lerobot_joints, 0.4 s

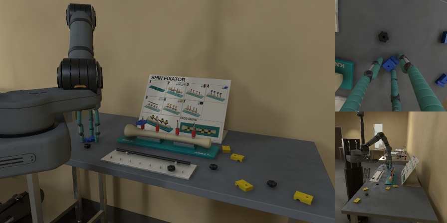R joints -22 -57 46 106 -8 32 -30, 278 422 865, 0 0 -100, -98 -18 0, 52. Torso joints 799. Base. Camera 109 -679 1273, 43 87 -26, 90 -44 2
{"j1.pos": -21.6, "j2.pos": -57.2, "j3.pos": 46.1, "j4.pos": 106.1, "j5.pos": -8.0, "j6.pos": 32.1, "j7.pos": -30.0, "grip.pos": 41, "t1.pos": 798.8, "forward.pos": 0.0, "left.pos": 0.0, "turn_left.pos": 0.0}

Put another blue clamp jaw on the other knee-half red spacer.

{"j1.pos": -21.5, "j2.pos": -57.3, "j3.pos": 46.1, "j4.pos": 106.2, "j5.pos": -8.0, "j6.pos": 32.0, "j7.pos": -30.0, "grip.pos": 21, "t1.pos": 798.8, "forward.pos": 0.0, "left.pos": 0.0, "turn_left.pos": 0.0}
